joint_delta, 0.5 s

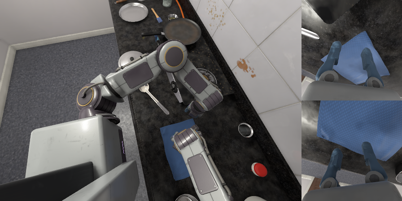R joints 110 -15 58 92 52 -17 -23, 310 45 105, 0 0 -100, 66 -75 0, 40. L joints 109 18 46 86 53 -20 19, 433 170 106, 0 0 -100, 66 -75 0, 40. Torso joints 570. Base. Camera 173 54 737, 8 35 -93, 97 -23 0

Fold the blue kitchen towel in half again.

B492535416
